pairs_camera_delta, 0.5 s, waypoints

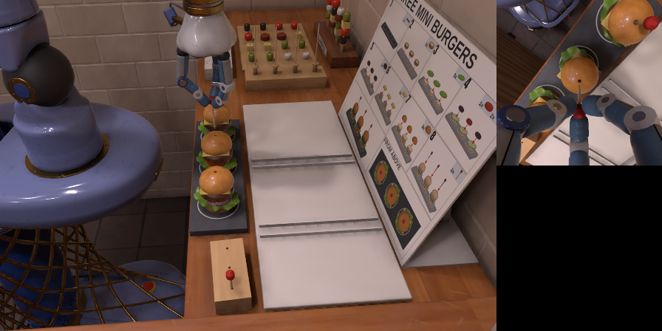R -62 -115 705, 2 76 65, 97 -17 16, 7, tips 0 -12 146, 10 5 147, -10 6 146. Base. Camera 1435, -2 -76 -65

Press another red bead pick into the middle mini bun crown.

position x=+1 y=+14 z=+11 grip=-7 thumb thumb_x=+0 thumb_y=+6 thumb_z=-3 index index_x=-8 index_y=-5 index_z=-4 middle middle_x=+8 middle_y=-4 middle_z=-4 | base forward=+0 left=+0 turn_left=+0.0
